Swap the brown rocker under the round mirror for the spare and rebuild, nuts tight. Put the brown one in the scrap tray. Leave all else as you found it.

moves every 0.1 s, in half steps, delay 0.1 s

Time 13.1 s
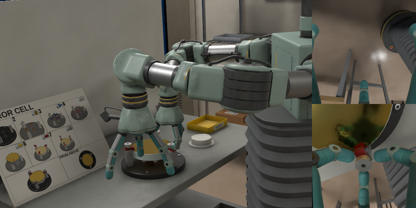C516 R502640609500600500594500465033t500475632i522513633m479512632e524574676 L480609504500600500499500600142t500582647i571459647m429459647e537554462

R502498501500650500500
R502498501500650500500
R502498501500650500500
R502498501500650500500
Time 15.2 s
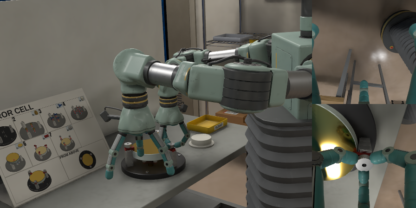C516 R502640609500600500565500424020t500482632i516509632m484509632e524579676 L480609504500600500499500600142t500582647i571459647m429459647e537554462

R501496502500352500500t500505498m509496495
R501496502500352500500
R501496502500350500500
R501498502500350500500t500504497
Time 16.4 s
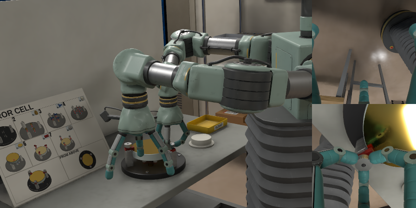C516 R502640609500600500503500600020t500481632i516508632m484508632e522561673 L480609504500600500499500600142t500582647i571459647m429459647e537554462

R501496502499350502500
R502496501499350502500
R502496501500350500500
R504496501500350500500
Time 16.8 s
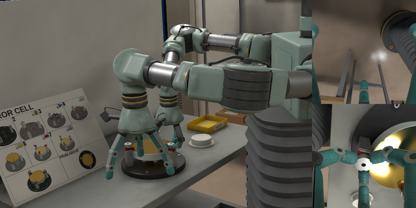C516 R502640609500600500428500569020t500481632i516508632m485508632e522556672 L480609504500600500499500600142t500582647i571459647m429459647e537554462

R504496501500350500500
R504496501500352500500
R503496503500352500500
R503496503500368500500t500503499i496498498m504498498
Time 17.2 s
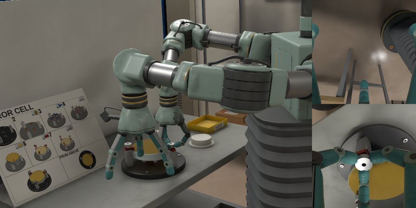C516 R502640609500600500400500493020t500481632i516508632m485509632e522552670 L480609504500600500499500600142t500582647i571459647m429459647e537554462

R503496503500400500500t500499500i500499500m500499500
R504496501500438500500t500498500i501500500m499500500
R503498503500468500500t500497500i502501500m498501500
Rt500496499i503501499m497502499
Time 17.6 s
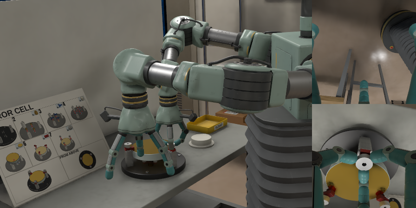C516 R502640609500600500413500450024t500479632i519509633m483509632e522550669 L480609504500600500499500600142t500582647i571459647m429459647e537554462

Rt500496500i504502499m496503499
Ri504503499m496503500
Rt500499501i502502500
R502498501499508502500t500499501i500502500
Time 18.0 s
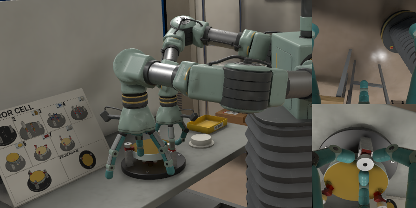C516 R502640609500600500414500448033t500475632i522512632m479512632e522550669 L480609504500600500499500600142t500582647i571459647m429459647e537554462

R502498501499548502500
R504498501500592500500
R504498501500628500500
R502498501500642500500
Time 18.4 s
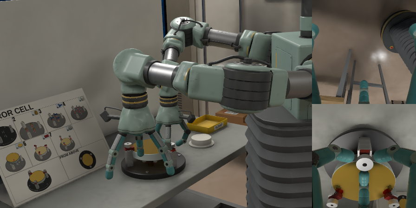C516 R502640609500600500401500485034t500475633i522513632m479512632e522551670 L480609504500600500499500600142t500582647i571459647m429459647e537554462

R502498501500648500500
R502498501500648500500
R504496501500650500500
R502496501500650500500
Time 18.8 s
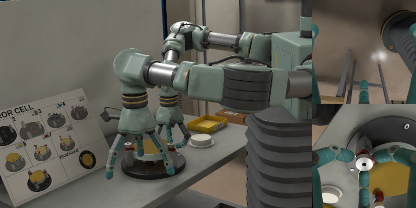C516 R502640609500600500422500563034t500475633i522513632m479512632e522556672 L480609504500600500499500600142t500582647i571459647m429459647e537554462

R502496501500650500500e500526508
R502498501500650500500
R504498501500648500500
R504500501500648500500
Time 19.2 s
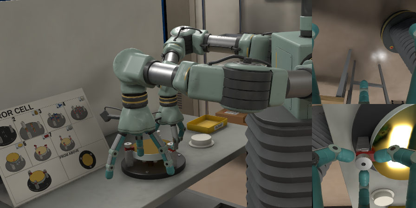C516 R502640609500600500495500600034t500475633i522513632m479512632e522560673 L480609504500600500499500600142t500582647i571459647m429459647e537553462

R504500501500648500500
R504498501500650500500
R501498502500650500500
R503498503500650500500
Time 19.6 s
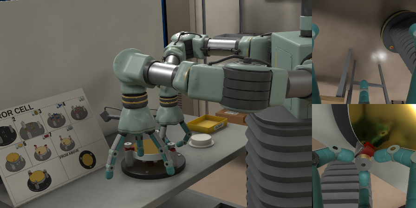C516 R502640609500600500570500571034t500475633i522513632m479512632e523566675 L480609504500600500499500600142t500582647i571459647m429459647e537553462

R501498502500650500500
R502498501500650500500
R502498499500650500500
R502498499500648500500
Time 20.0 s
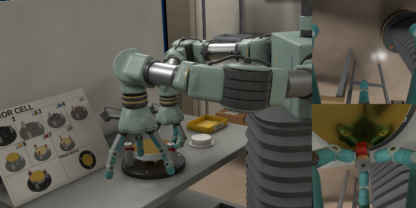C516 R502640609500600499600500495034t500475633i522513632m479512632e523572676 L480609504500600500499500600142t500582647i571459647m429459647e537553462

R502498501500648500500
R502498501500648500500
R504498501500650500500
R504498499500650500500
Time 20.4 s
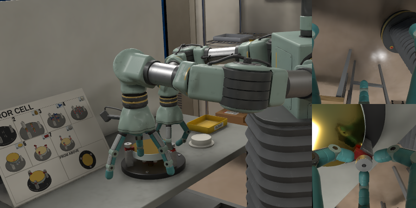C516 R502640609500600499563500423034t500475633i522513632m479512632e524579676 L480609504500600500499500600142t500582647i571459647m429459647e537553462

R504498499500650500500
R502498499500644500500t500505500i497498500m503498500
R502496501500616500500t500506500i496498500
R502496501500582500500i496498500m504498500
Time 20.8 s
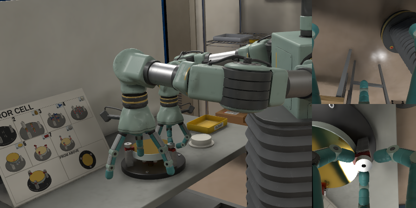C516 R502640609500600500489500401028t500479633i520512632m480511632e525585675 L480609504500600500499500600142t500582647i571459647m429459647e537553462

R504496501500544500500t500503500i496498500m504498500
R502496501500520500500t500503500i496497500
Rt500503500i496497500m501499500
Rt500499500i500499500
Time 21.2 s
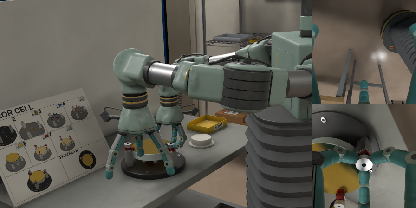C516 R502640609500600500469500405022t500482633i516509633m483510633e525587675 L480609504500600500499500600142t500582647i571459647m429459647e536553462

Rt500501498i497498498m504497498
Rt500504497i494497496m507496496
R503498503500474500500i494497496
R503498503500430500500i494497496m506496496
R501496502500388500500t500504498
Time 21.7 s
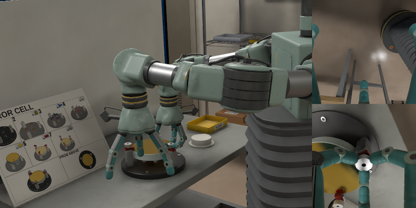C516 R502640609500600500481500402020t500482632i515509632m484509632e525586675 L480609504500600500499500600142t500582647i571459647m429459647e537553462

R501496502500364500500m507496497
R501496502500354500500t500505497i493495496m508496496
R501498502500352500500m509496495
R501498502500350500500t500506497i492495495m510495494
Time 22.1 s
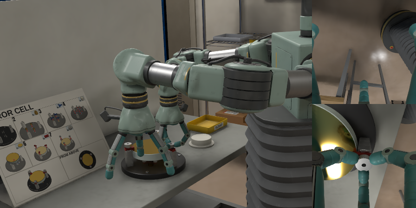C516 R502640609500600500556500417020t500482632i515509632m484509632e524579676 L480609504500600500499500600142t500582647i571459647m429459647e537553462

R501498502500350500500
R501496502500350500500
R502496501498352499500i493494495
R502496501498352499500
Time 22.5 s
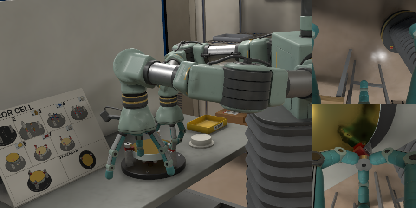C516 R502640609500600500599500486019t500482632i515509632m484509632e523572675 L480609504500600500499500600142t500582647i571459647m429459647e537553462

R504496501498352499500
R503496503499350502500
R501496502499350502500
R501496502499350502500
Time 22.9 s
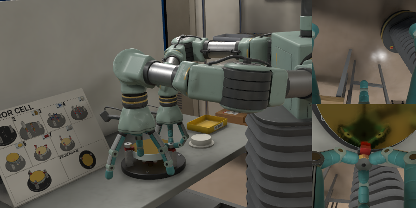C516 R502640609500600500577500564019t500482632i515509632m484509632e523566675 L480609504500600500499500600142t500582647i571459647m429459647e537553462

R503496503500350500500
R503498503500350500500
R503498503500350500500
R503498503500352500500
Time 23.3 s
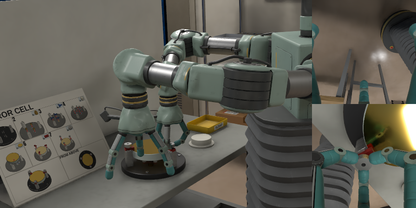C516 R502640609500600500503500600019t500482632i515508632m484508632e522561673 L480609504500600500499500600142t500582647i571459647m429459647e537553462

R503498503500352500500m509497495
R504498501500352500500
R504498501500350500500
R504498501500350500500
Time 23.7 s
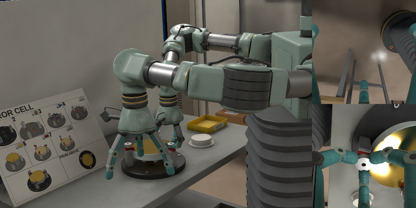C516 R502640609500600500428500570019t500482632i516508632m485509632e522556672 L480609504500600500499500600142t500582647i571459647m429459647e537553462

R504498501500350500500
R503496503500350500500
R501498502500350500500
R501498502500368500500t500503499i495498498m504498498
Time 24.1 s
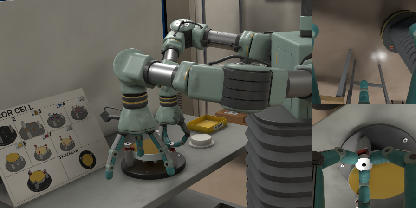C516 R502640609500600500400500493019t500482632i516509632m485509632e522551670 L480609504500600500499500600142t500582647i571459647m429459647e537553462

R501498502500400500500t500499500i499500500m500499500
R501498502498438499500t500498500i501501500m499501500
R501498504500468500500t500497500i503501500m498501500
Rt500496500i503501500m497502500
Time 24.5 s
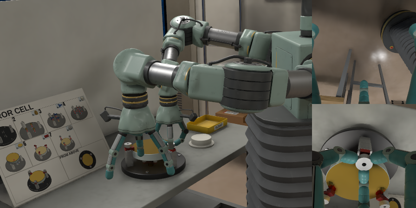C516 R502640609500600500413500450023t500480633i517510632m483510632e522549669 L480609504500600500499500600142t500582647i571459647m429459647e537553462

Rt500495500i505502500m496503500
R504498501i504502500m496502500
hold
Ri501501500
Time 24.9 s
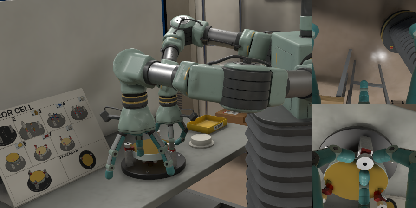C516 R502640609500600500414500448033t500475633i522512633m479512632e522549669 L480609504500600500499500600142t500582647i571459647m429459647e536553462

hold
R502498501498526499500
R504498499498570499500
R504498501500612500500
R504498501500636500500
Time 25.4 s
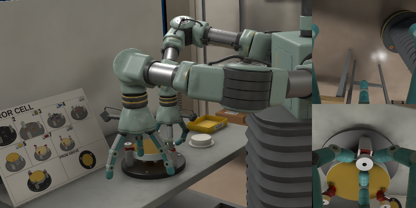C516 R502640609501600499406500467034t500475633i522513633m479512632e522551670 L480609504500600500499500600142t500582647i571459647m429459647e537553462

R502498501500646500500
R502498501500650500500
R502498501500650500500e499520504
R502498501500650500500
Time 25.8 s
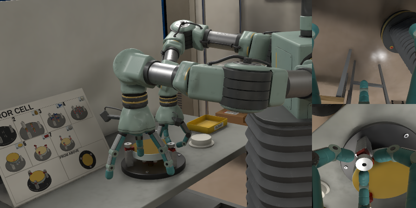C516 R502640609500600500411501545034t500475633i522513633m479512632e522555671 L480609504500600500499500600142t500582647i571459647m429459647e537553462

R502498501500648500500
R502496501500648500500
R504496501500650500500
R504496501500650500500
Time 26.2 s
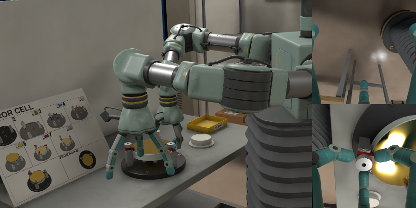C516 R502640609500600500474501596034t500475633i522513633m479512632e522558673 L480609504500600500499500600142t500582647i571459647m429459647e537554462

R504498501500650500500
R503498503500650500500
R503498503500650500500
R504498501500650500500
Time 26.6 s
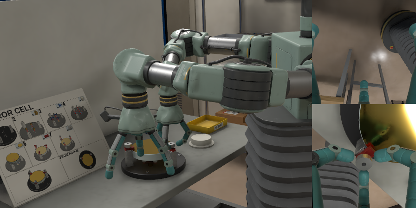C516 R502639609500600499554500584034t500475633i522513633m479512632e523564674 L480609504500600500499500600142t500582647i571459647m429459647e537554462

R502498501500648500500
R502498499500648500500
R502498499500648500500
R502498499500650500500
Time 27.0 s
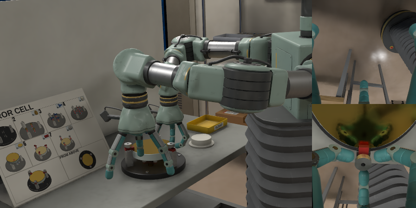C516 R502639609500600500599500516034t500475633i522513633m479512632e523570675 L480609504500600500499500600142t500582647i571459647m429459647e537554462

R502498501500650500500
R502498501500650500500
R502500501500648500500
R502500501500648500500
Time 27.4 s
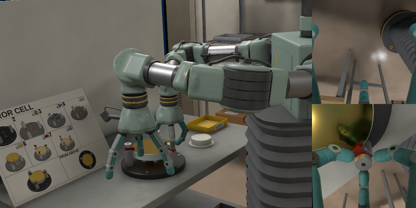C516 R502639608500600500578500437034t500475633i522513633m479512632e524576676 L480609504500600500499500600142t500582647i571459647m429459647e537554462

R502498501500650500500
R502498501498650499500
R502498501498632499500t500506500i496498500m504498500
R503498503500600500500
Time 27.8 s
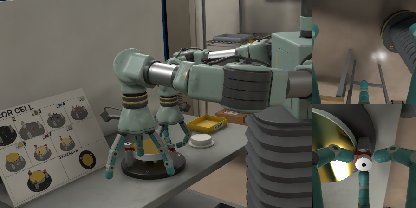C516 R502640608500600500506500400034t500475633i522513633m479512632e525583675 L480609504500600500499500600142t500582647i571459647m429459647e537554462

R503498503500562500500i496497500m504498500
Rt500503500i496497500m504498500
R502498501500512500500t500503500i496497500m504498500
R502498501t500498500i495498500m499500500
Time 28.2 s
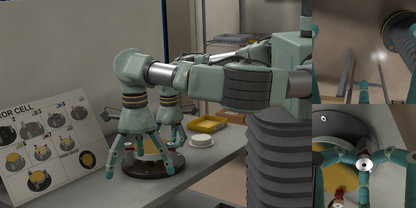C516 R502640609500600500470500405023t500481633i517510633m483510633e525585675 L480609504500600500499500600142t500582647i571459647m429459647e537554462

Rt500500499i497499498m503498498
Rt500503497i494497495m506496495
R501498502500492500500t500503498i496498496m505497497
R503498503500454500500
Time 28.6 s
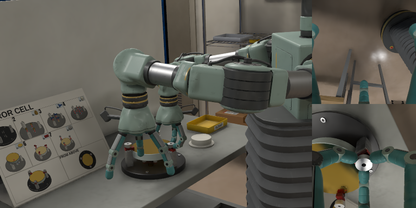C516 R502640608500600500469500405021t500481632i516509632m483510632e525586675 L480609504500600500499500600142t500582647i571459647m429459647e537554462

R503498503500408500500i495498498m505497498
R504498501500372500500t500503498i494497497m506497497
R504498501500356500500
R503498503500352500500t500504498i494495496m508497496
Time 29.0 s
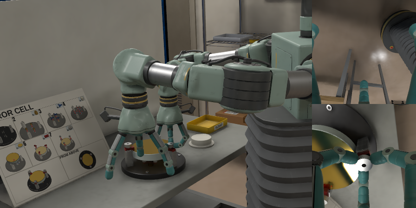C516 R502640609500600500518500402020t500481632i515510632m483508632e524580676 L480609504500600500499500600142t500582647i571459647m429459647e537554462

R503496503500352500500
R503496503500352500500t500505497i493495495m509497495
R503498503500350500500
R503498503499350502500
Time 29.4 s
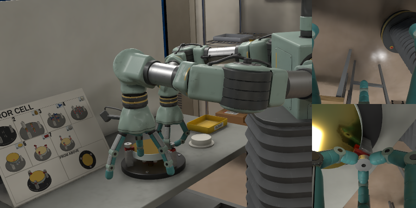C516 R502640609500600500585500447020t500482631i515509632m483508632e523574675 L480609504500600500499500600142t500582647i571459647m429459647e537554462

R503496503499350502500i494495496
R503496503500350500500t500504498m509498495
R503496503500350500500
R501496502500352500500
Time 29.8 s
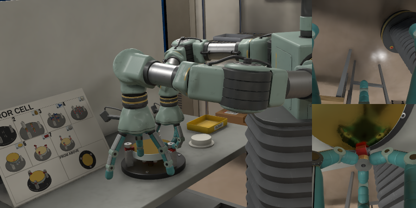C516 R502640609500600500596500528020t500481631i515509632m484508631e523567675 L480609504500600500499500600142t500582647i571459647m429459647e537554462

R503496503500352500500
R503496503500352500500
R504496501500350500500
R502496501500350500500
